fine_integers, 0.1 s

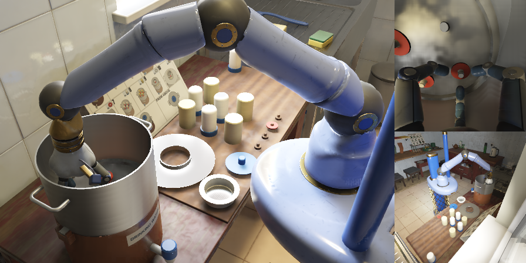R 451 431 167, 4 5 -100, 55 83 6, 45, tips 0 -31 133, 26 15 132, -27 15 132. Base. Camera -144 671 805, 54 -57 -62, -73 -68 -1
45111,43103,16731,8918,29890,959,4523,0,-3080,13256,2617,1532,13234,-2665,1527,13235,0,0,0

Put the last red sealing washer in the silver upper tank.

44967,42844,18198,8916,29894,943,4649,0,-3121,13259,2653,1574,13229,-2738,1644,13230,-1,13,-1
